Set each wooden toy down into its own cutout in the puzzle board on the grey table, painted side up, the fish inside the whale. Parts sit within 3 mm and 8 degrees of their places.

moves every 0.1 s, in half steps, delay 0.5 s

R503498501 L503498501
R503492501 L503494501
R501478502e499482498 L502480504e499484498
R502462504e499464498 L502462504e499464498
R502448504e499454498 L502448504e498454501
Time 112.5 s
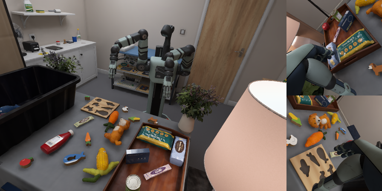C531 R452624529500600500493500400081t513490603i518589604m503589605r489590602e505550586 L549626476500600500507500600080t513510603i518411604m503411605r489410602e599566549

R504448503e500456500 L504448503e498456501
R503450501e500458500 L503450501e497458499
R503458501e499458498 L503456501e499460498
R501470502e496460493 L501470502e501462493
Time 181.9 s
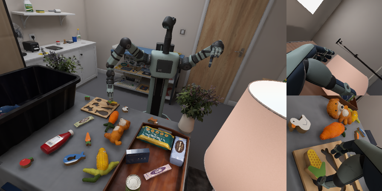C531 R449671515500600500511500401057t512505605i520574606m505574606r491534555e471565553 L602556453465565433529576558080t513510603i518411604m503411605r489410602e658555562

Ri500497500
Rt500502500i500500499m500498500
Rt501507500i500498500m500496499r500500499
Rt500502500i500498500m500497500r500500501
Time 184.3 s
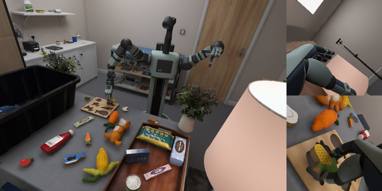C531 R445676515501600500485500401034t512514605i520558605m505564605r491534552e472569550 L602556453465565433529576558080t513510603i518411604m503411605r489410602e658555562

hold
Rr500501499
hold
R500498504499506498500
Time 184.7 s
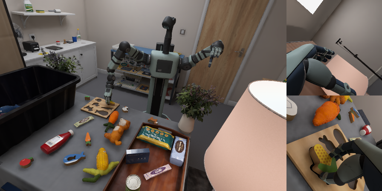C531 R444680515500600500484500401034t512514605i521558605m505564605r491534550e471571549 L602556453465565433529576558080t513510603i518411604m503411605r489410602e658555562

R500498504499516494500
R500498504499518494500
R502498504500510496500
R501502502
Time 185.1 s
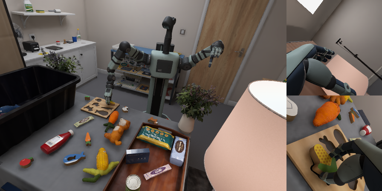C531 R444680514500600500484500401034t512514605i521558605m505564605r491535548e471571549 L602556453465565433529576558080t513510603i518411604m503411605r489410602e658555562

R500506500
R500508500t502510499r500501499
R502508504
R501510506
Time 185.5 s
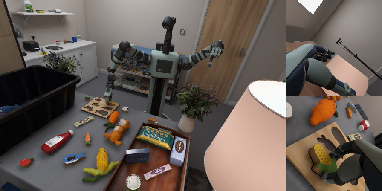C531 R444680515504600499475500403034t512514605i521558605m505564605r491536547e471570549 L602556453465565433529576558080t513510603i518411604m503411605r489410602e658555562

R501508506
R501504502
hold
R501500502
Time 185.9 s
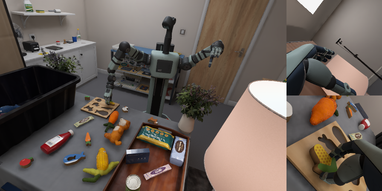C531 R444681515504600499475500403034t513514605i521558605m505564605r491536547e471571549 L602556453465565433529576558080t513510603i518411604m503411605r489410602e658555562

R501498502t502512498i498494499m500495499
hold
hold
Ri499493498
hold
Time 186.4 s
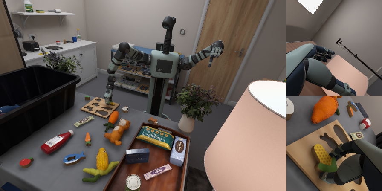C531 R444682515504600499475500403034t513514605i521558605m505564605r491537547e470572549 L602556453465565433529576558080t513510603i518411604m503411605r489410602e658555562

hold
Rt501506499i499497499m500498499
Rt500501500i500500501m500500501
Rt500499500i500501500m500501500
hold
Rt500499500i500501500m500501500
Rt500499500i500501500m500501500
Rt500495500i499505500m500505500
Rt500494500i499512500m500507500r500499504
Rt500496500i500510500m500505500r500497505
Rt500499500i500505500m500502500r500499505
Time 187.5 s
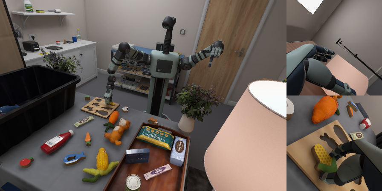C531 R445682515504600499475500403038t512512605i520560606m505566606r491537547e470572549 L602556453465565433529576558080t513510603i518411604m503411605r489410602e658555562

Rm500499500r500499504
Rr500499504
R503484501
R505458502
R528442492500502500500
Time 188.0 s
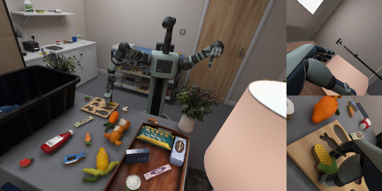C531 R445682515504600499475500403051t512508605i520570606m505572606r491535551e470572549 L602556453465565433529576558080t513510603i518411604m503411605r489410602e658555562

R566440474498506501500
R595454457500510500500
R607474446501512502500
R610490442501512502500
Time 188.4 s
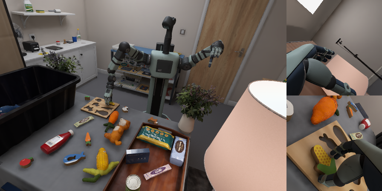C531 R445680515504600499475500403050t512508605i520570606m505571606r491534555e470571549 L602556453465565433529576558080t513510603i518411604m503411605r489410602e658555562

R614498447501512502500
R618500449499512503500
R623502446499512503500e608508495
R624500444500512500500e566504501
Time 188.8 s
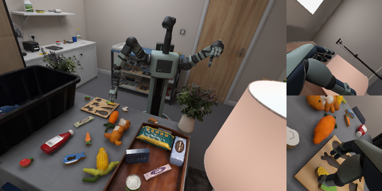C531 R462670507504600499469500405050t512508605i520570606m505571606r491534555e490560547 L602556453465565433529576558080t513510603i518411604m503411605r489410602e658555562

R621496443500514500500e530504502
R617496443499514503500e512512493
R615496444499512503500e509526482
R617496443501512502500e518538475
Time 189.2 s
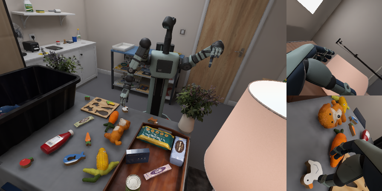C531 R483670497502600499462500408050t512508605i520570606m505571606r491534555e510560544 L602556453465565433529576559080t513510603i518411604m503411605r489410602e658555562

R616498441501512502500e530552471
R607502446500510500500e533562469
R590506460498510501500e528562472
R559510475e517552477
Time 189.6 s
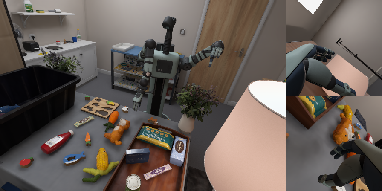C531 R511669483501600499453499412050t512508605i520570606m505571606r491534555e520562543 L602556453465565433529576558080t513510603i518411604m503411605r489410602e658555562

R525510491500502500500e508534485
R503506501e498516492
R497502504
hold
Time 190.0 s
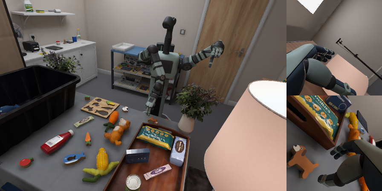C531 R532670473500600500446500416050t512508605i520570606m505571606r491534555e524570539 L602556453465565433529576559080t513510603i518411604m503411605r489410602e658556562

hold
hold
hold
hold
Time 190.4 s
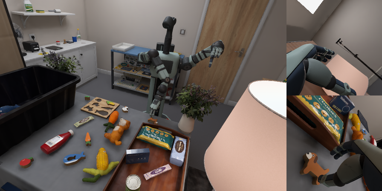C531 R537672471500600500445500417050t512508605i520570606m505571606r491534555e526577536 L602556453465565433529576558080t513510603i518411604m503411605r489410602e658555562

R495500503
hold
hold
R499498503
hold
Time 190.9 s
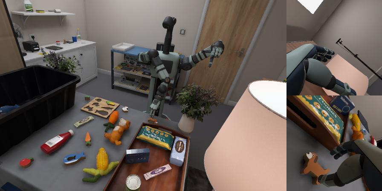C531 R537672471500600500445500417050t512508605i520570606m505571606r491534555e526577536 L602556453465565433529576558080t513510603i518411604m503411605r489410602e658555562

R499510503
R499534503
R499548503
R501546502
R498534501t500503500i500497500m500496500
R497524504t500506500i500494500m500493500
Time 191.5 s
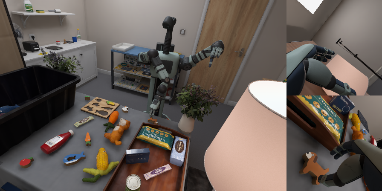C531 R537672471500600500445500417050t512508605i520570606m505571606r491534555e526577536 L602556453465565433529576558080t513510603i518411604m503411605r489410602e658555562

R497516504499502498500t500509500i500491500
R497510504t500504500i500495500m500494500
R496506502t500504500i500495500m500495500
Rt500500499m500499499
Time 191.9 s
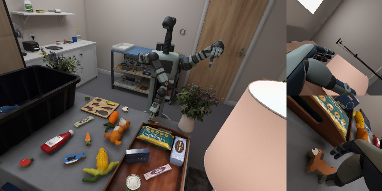C531 R537680471500600500445500417050t512508605i520570606m505571606r491534555e527583534 L602556453465565433529576559080t513510603i518411604m503411605r489410602e658555562

Rt500506499i500495499m500498499r500500499
Rt500501500i500497500m500498500r500500501
Rt500504500i500495499m500496500r500500501
Rt500504500i500495500m500496500
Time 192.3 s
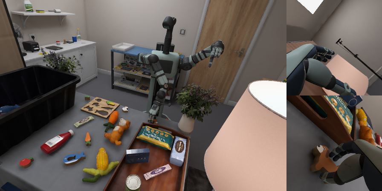C531 R537684471500600500444500417035t512515605i520562606m505563606r491534555e527586533 L602556453465565433529576558080t513510603i518411604m503411605r489410602e658555562

Ri500495500m500495500
Rt500499500i500501500m500495500
Rm500495500
Rt500503500i500497500m500500499
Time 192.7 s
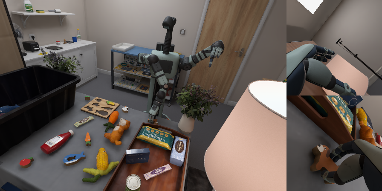C531 R537685471500600500444500417028t512518604i520558605m505560605r491534555e527587532 L602556453465565433529576558080t513510603i518411604m503411605r489410602e658555562

Rt501509498i500494499m500499499r500500499
Rt501514497i499492498m500497498r500500497
Rt501514497m500495498
Ri499493498m500494498r500500497
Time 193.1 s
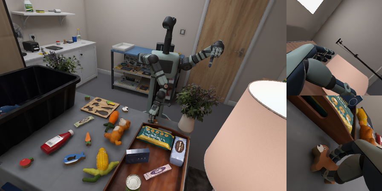C531 R537685471500600499444500417023t512519604i520555606m505555605r491534556e527587532 L602556453465565433529576558080t513510603i518411604m503411605r489410602e658555562

R498494501r500500498
R497472504r500500498
R496444505r500500498
R485416506
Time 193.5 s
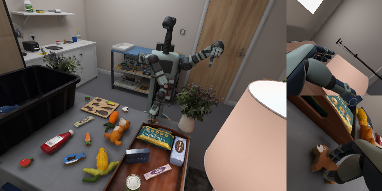C531 R537685471500600500444500417021t512521604i520554605m505555605r491534554e527587532 L602556453465565433529576558080t513510603i518411604m503411605r489410602e658555562

R468400508500498500500t502513497r500500498
R434406512
R403426517500498500500
R381450522500498500500r500501498
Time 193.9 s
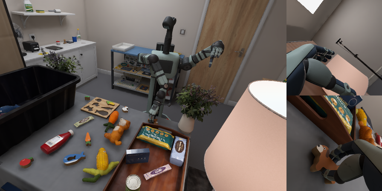C531 R537683471500600500444500417021t512521604i520554605m505554605r491534552e527585533 L602556453465565433529576559080t513510603i518411604m503411605r489410602e658555562

R373468524500496500500
R370484528
R373492529502498499500
R373498529502498499500i499492498r500501499
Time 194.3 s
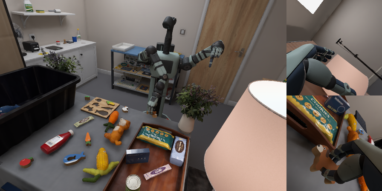C531 R527663473500600499445499417021t513521604i520554605m505554605r491534549e515566540 L602556453465565433529576558080t513510603i518411604m503411605r489410602e658555562

R372500527500498500500
R373500524498496501500
R373500521e413512537
R373500521500498500500
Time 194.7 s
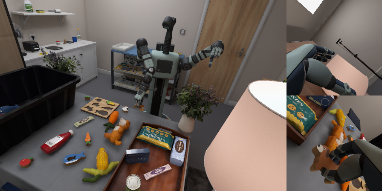C531 R504657477500600499446499416021t513521604i520554605m505554605r491535547e501560545 L602556453465565433529576558080t513510603i518411604m503411605r489410602e658555562

R373502521500498500500
R372502522501496502500
R372502522
R374502526500498500500
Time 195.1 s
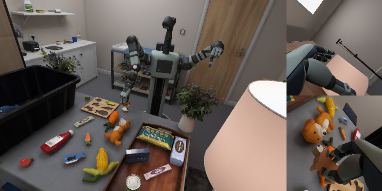C531 R478657482500600499448500414021t513521604i521554606m505554605r491536547e482559552 L602556453465565433529576558080t513510603i518411604m503411605r489410602e658555562

R377504529498498501500
R378514526498498501500
R380526520500496500500
R390548519
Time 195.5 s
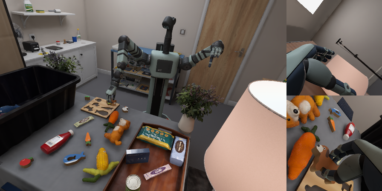C531 R451658486500600500450500413020t513521604i521554606m505554605r491536547e466562561 L602556453465565433529576558080t513510603i518411604m503411605r489410602e658555562

R407566517
R446576513498500501500
R483570507
R504546503
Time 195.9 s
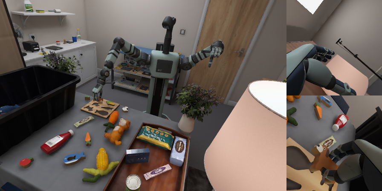C531 R425659491500600499451499413020t513521604i521554606m505554605r491536547e456568567 L602556453465565433529576558080t513510603i518411604m503411605r489410602e658555562

R505520502
R504506503
hold
hold
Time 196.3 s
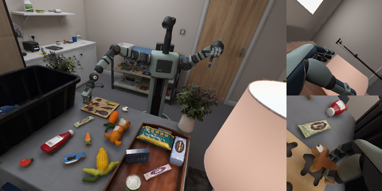C531 R406672494500600500453500412020t513521604i521554606m505554605r491536547e449583565 L601556453465565433529576558080t513510603i518411604m503411605r489410602e658555562

hold
hold
Rt503513497m500496499r500501500
hold
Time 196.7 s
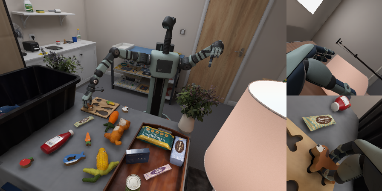C531 R406679494500600499453499412020t513521604i521554606m505554605r491536547e448588564 L602556453465565433529576558080t513510603i518411604m503411605r489410602e658555562

R504496503
R505496502
R505496502
hold
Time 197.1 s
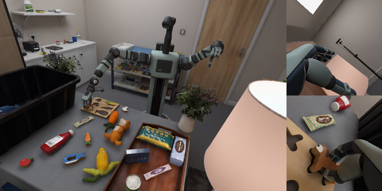C531 R406680494500600499453499412021t513521604i521554606m505554605r491536547e448588564 L602556453465565433529576558080t513510603i518411604m503411605r489410602e658555562

hold
hold
R502500504500498500500
R501502506500496500500
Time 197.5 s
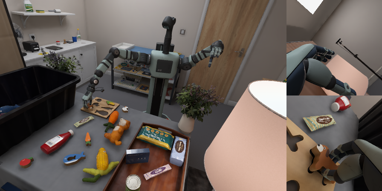C531 R406679494500600499453499412021t514521604i521554606m506554605r491536546e448587564 L602556453465565433529576558080t513510603i518411604m503411605r489410602e658555562

R501506506500496500500
R502506504
R501508502
R501508502
R501508502
Rt501513497
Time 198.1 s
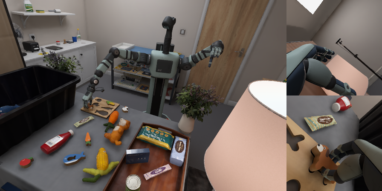C531 R407680495500600499454499411021t514521604i521554606m506554605r491536546e448588564 L602556453465565433529576558080t513510603i518411604m503411605r489410602e658555562

hold
hold
Rt500509498i499494498m500497499
Rt500503500i500498500m500499500
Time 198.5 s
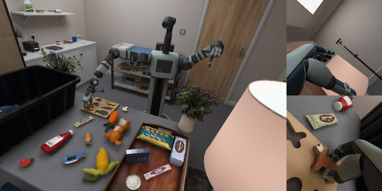C531 R406682495500600499455500411021t514521604i521554606m506554605r491536546e448589564 L602556453465565433529576558080t513510603i518411604m503411605r489410602e658555562

Rt500499500i500501500m500501500
hold
Rt500499500i500501500m500501500
Ri500501500m500501500
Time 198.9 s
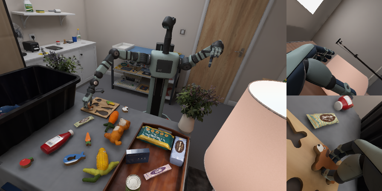C531 R406683495500600499455499411021t513521604i521554606m506554605r491536546e448590563 L602556453465565433529576558080t513510603i518411604m503411605r489410602e658555562

Rt501497500i500504500m500503500
Rt500496500i500507500m500506500r500499503
R501498502t500497500i499506500r500499504
Rt499500500i499503500r500499504
Rr500499505
Rr500499504
R501494502r500499504
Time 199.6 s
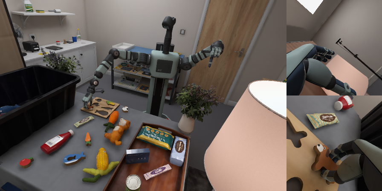C531 R406683495500600499455499411028t513517605i521558606m506557605r491536547e448590563 L602556453465565433529576558080t513510603i518411604m503411605r489410602e658555562

R501474502
R502452499t500499500i500501500m499501500
R503426496t500496500i500504500m499505500
R504410500500504500500t500492500i500508500m500508500e508448520
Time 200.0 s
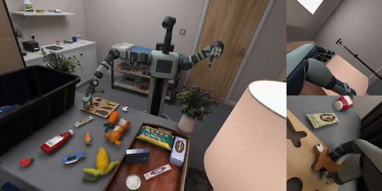C531 R406683495500600499455499411033t513516605i520562606m506562605r491535551e448590563 L602556453465565433529576558080t513510603i518411604m503411605r489410602e658555562

R507400505500514500500t500490500i500510500m500510500e515436524
R515406515502528499500t500489500i500511500m500511500e522434520
R524438524503544501500
R527476531501556502500
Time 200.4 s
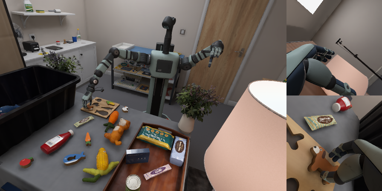C531 R406678495500600499455499411033t513516605i520562606m506562605r492534555e448587565 L601556453465565433529576558080t513510603i518411604m503411605r489410602e658555562

R526496527500552500500
R520500521500540500500
R512500514502524499500
R506500508500514500500
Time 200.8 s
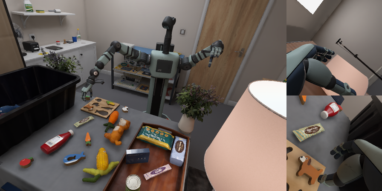C531 R407659495500600499446499416054t512506605i520573606m505573606r492534555e451574570 L602556453465565433529576558080t513510603i518411604m503411605r489410602e658555562

R505500504500506500500
hold
hold
hold
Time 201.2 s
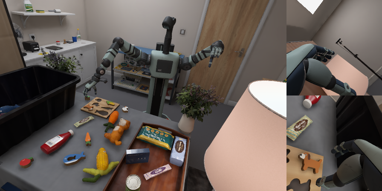C531 R412657501500600499420500440062t512502605i520577606m505577605r492534555e455567569 L602556453465565433529576559080t513510603i518411604m503411605r489410602e658556562

hold
hold
R499498503
hold
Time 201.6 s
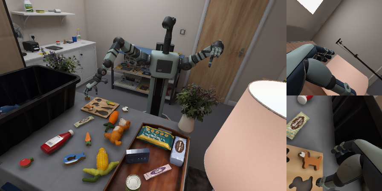C531 R413657501500600500417500445062t512502605i520577606m505577605r492534555e456567568 L602556453465565433529576558080t513510603i518411604m503411605r489410602e658555562

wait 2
B502498501
B506493504
B513487509
B519480513
B526473517
R497504499 B531467521
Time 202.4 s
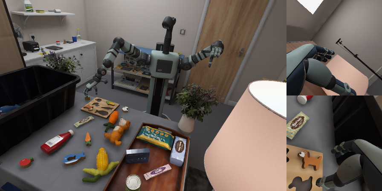C531 R413657501500600500417500445062t512502605i520577606m505577605r492534555e456567568 L602556453465565433529576558080t513510603i518411604m503411605r489410602e658556562

B537462525
B541458528
B545455530
B548452532
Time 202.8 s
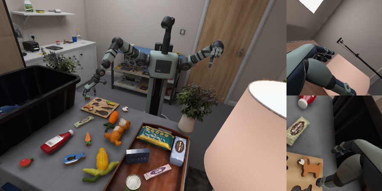C531 R411656494500600500418499443062t512502605i520577606m505577605r492534555e452567561 L601556450467565432528576559080t513510603i518411604m503411605r489410602e654556559

B550450533
B551449534
B551449534
B550449534
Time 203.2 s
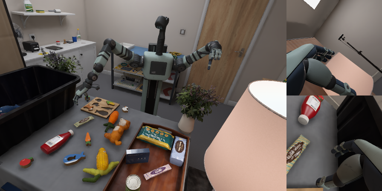C531 R403657470500600500422500437062t512502605i520577606m505577605r492534555e440567539 L596556439472565430524576561080t513510603i518411604m503411605r489410602e641556552

B548451533
B546454531
B542457528
B538461526
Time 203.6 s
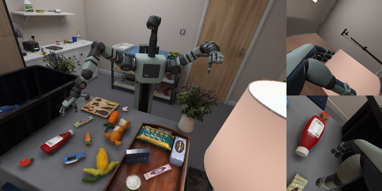C531 R395657431500600500429500429062t512502605i520577606m505577605r492534555e423567500 L590556421479565427517576563080t513510603i518411604m503411605r489410602e622556537

B533466523
B528472519
B521478514
B515484510
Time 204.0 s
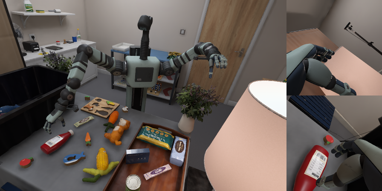C531 R392657401500600500436500424062t512502605i520577606m505577605r492534555e416567477 L587556407486565426512576564080t513510603i518411604m503411605r489410602e611556528

B508491506
hold
hold
hold
